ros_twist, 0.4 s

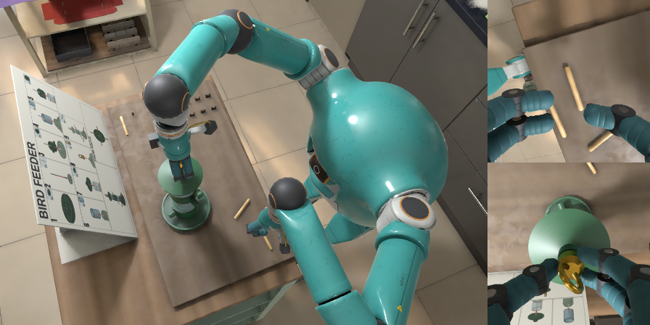R 532 -39 264, -1 1 -100, 3 100 1, 15, tips 0 -17 145, 12 16 146, -12 15 146. L 359 126 85, 0 0 -100, 95 -30 0, 24, tips 0 21 130, 12 -20 130, -12 -20 131. Base. Camera 597 357 1019, -23 -41 -88, -93 37 7

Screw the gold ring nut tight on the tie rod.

right_twist: {linear: {x: -0.003, y: 0.002, z: -0.001}, angular: {x: -0.02, y: 0.01, z: -2.14}}
right_gripper: {position: 0.000}
right_thumb: {thumb_x: 0.000, thumb_y: 0.000, thumb_z: 0.000}
right_index: {index_x: 0.000, index_y: 0.000, index_z: 0.000}
right_middle: {middle_x: 0.000, middle_y: 0.000, middle_z: 0.000}
left_twist: {linear: {x: 0.000, y: -0.001, z: 0.001}, angular: {x: 0.00, y: 0.00, z: 0.00}}
left_gripper: {position: 0.024}
left_thumb: {thumb_x: 0.000, thumb_y: 0.000, thumb_z: 0.000}
left_index: {index_x: 0.000, index_y: 0.000, index_z: 0.000}
left_middle: {middle_x: 0.000, middle_y: 0.000, middle_z: 0.000}
cmd_vel: {linear: {x: 0.000, y: 0.000}, angular: {z: 0.000}}
